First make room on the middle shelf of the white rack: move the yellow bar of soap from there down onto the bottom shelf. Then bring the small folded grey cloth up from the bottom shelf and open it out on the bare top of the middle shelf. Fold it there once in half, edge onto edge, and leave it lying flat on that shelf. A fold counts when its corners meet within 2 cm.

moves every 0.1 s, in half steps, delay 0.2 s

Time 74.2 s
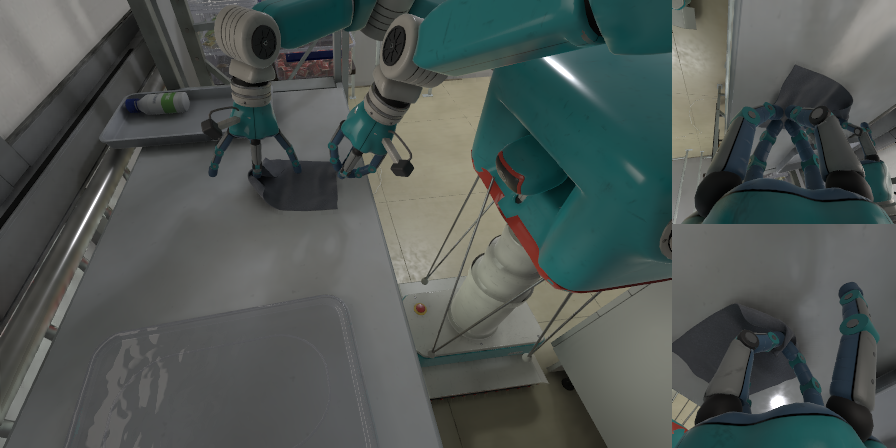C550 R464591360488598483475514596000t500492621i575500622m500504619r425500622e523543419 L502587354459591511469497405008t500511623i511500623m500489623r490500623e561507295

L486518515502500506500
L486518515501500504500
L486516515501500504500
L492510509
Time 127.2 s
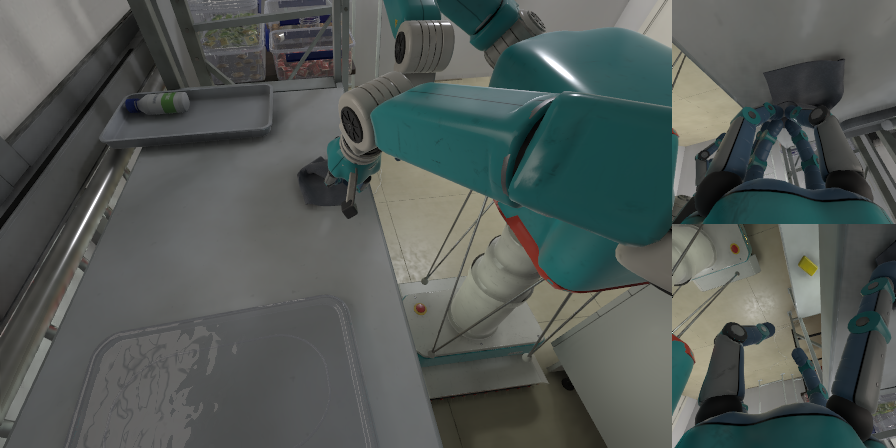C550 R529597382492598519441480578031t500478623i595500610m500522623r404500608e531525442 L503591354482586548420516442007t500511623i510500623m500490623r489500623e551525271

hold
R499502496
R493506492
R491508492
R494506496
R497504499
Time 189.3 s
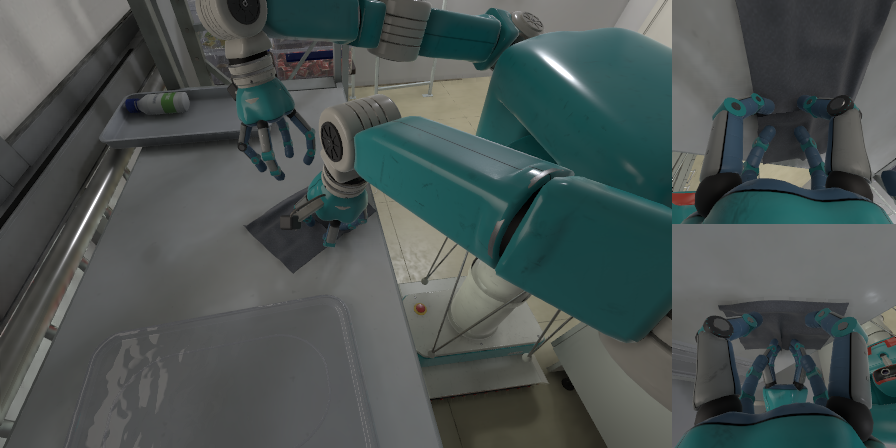C550 R479580351520596478598479498064t500461623i538500623m500538623r462500623e527548401 L496597331480596521402479502036t500527622i522500621m500478621r474500622e549534263

Lt500489496i488500495m500513495r515500494
L504502499t500490496i488500495m500512495r514500494
L504498499t500503504i508500506m500492506r493500506
L504500499t500504503i504500503m500496503r495500504
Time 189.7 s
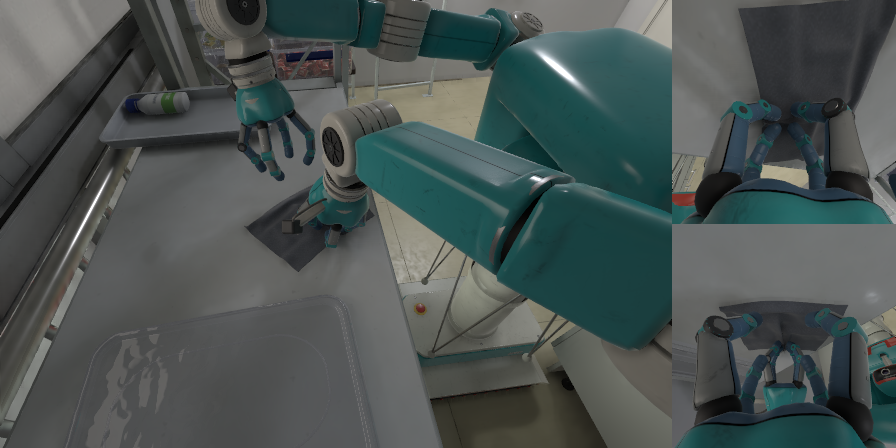C550 R479580351520596478598479498064t500461623i538500623m500538623r462500623e527548401 L496599330480596521402480502012t500515618i511500617m500489617r490500616e550534262

L504502499t500498500i496500499m500505499r502500500
L504506499t500500502i505500504m500495504r496500503
L504506499t500501501i504500503m500497502r499500501
L505506496t500497499i496500500m500504499r506500498
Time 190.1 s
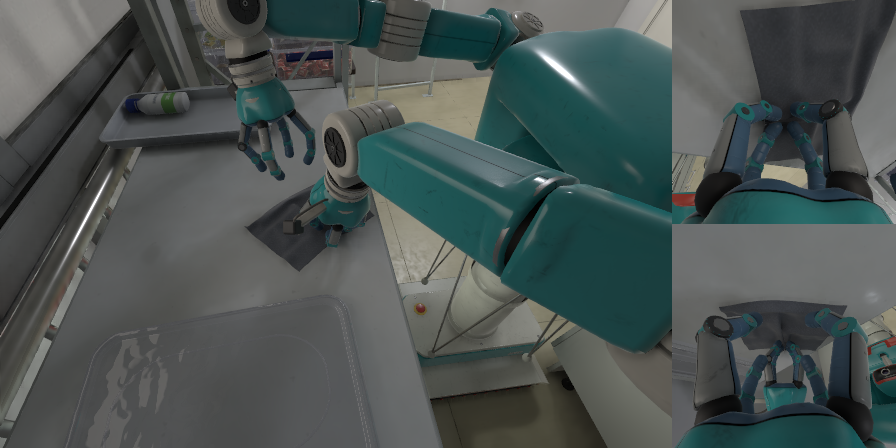C550 R479580351520596478598479498064t500461623i538500623m500538623r462500623e527548401 L497598330480596522402479501012t500516621i511500619m500490619r488500620e550534262

Lt500497501i502500504m500497504r501500502
L505506496r499500502
L505508496t500499502i508500504m500498504r499500503
L505510496t500498499i501500501m500499501r503500499
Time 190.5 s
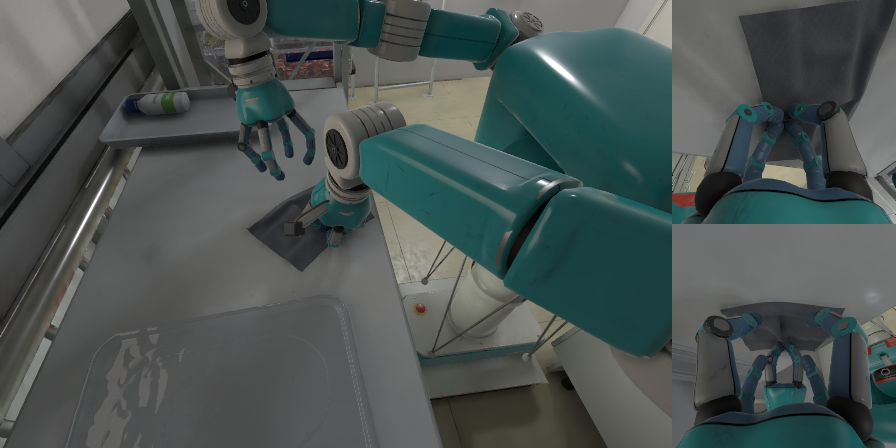C550 R479580351520596478598479498064t500461623i538500623m500538623r462500623e527548401 L497598330480595522402479501011t500514622i510500620m500490620r488500622e550534261

L507510496t500492496i492500496m500508496r513500493
L505508496t500486492i484500491m500515490r520500487
Lt500487493i482500490m500517490r519500488
hold
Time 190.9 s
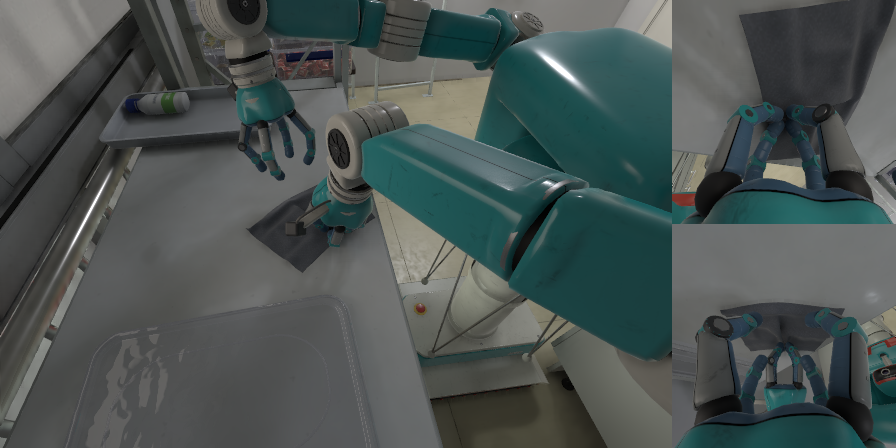C550 R479580351520596478598479498064t500461623i538500623m500538623r462500623e527548401 L498598329480595522402479502005t500510621i509500620m500492620r493500620e551534261

Lr516500490
hold
hold
Lm500517489r515500490
hold
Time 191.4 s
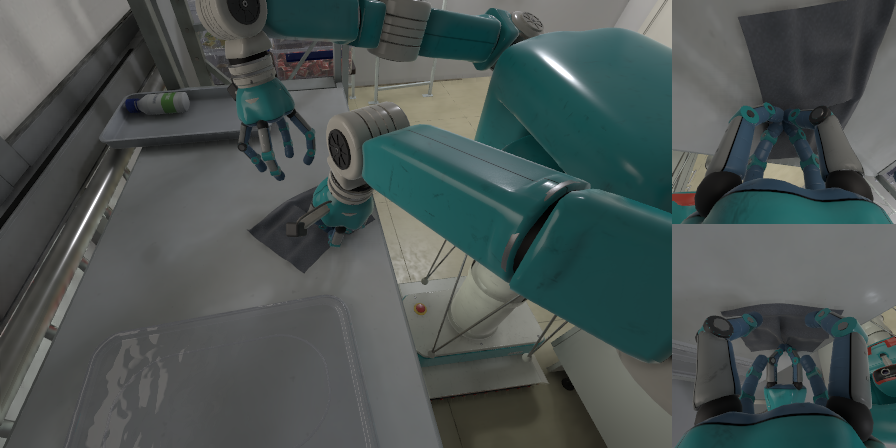C550 R479580351520596478598479498064t500461623i538500623m500538623r462500623e527548401 L498598329480595522402479502000t500506619i509500620m500492620r496500619e551534261

hold
L502494499
L501490497
L502484499i482500489
L504478499
L502476499
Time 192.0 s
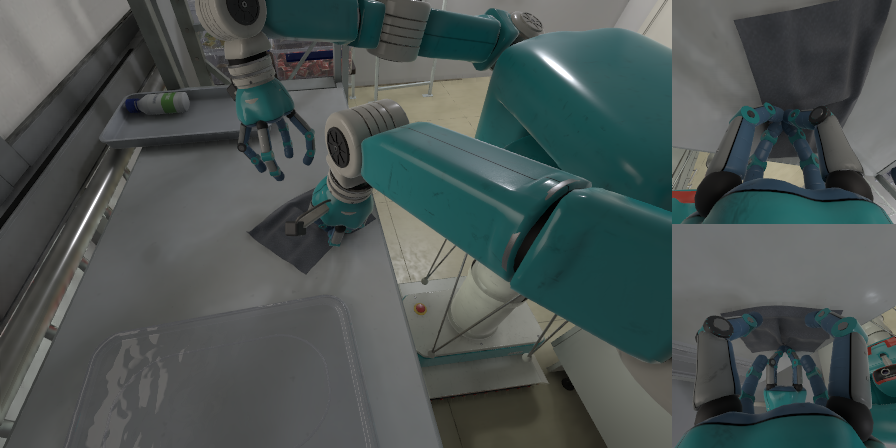C550 R479580351520596478598479498064t500461623i538500623m500538623r462500623e527548401 L498597329480596521402480502001t500507620i509500621m500492621r496500619e551533261

L500480500
L501486502
hold
hold
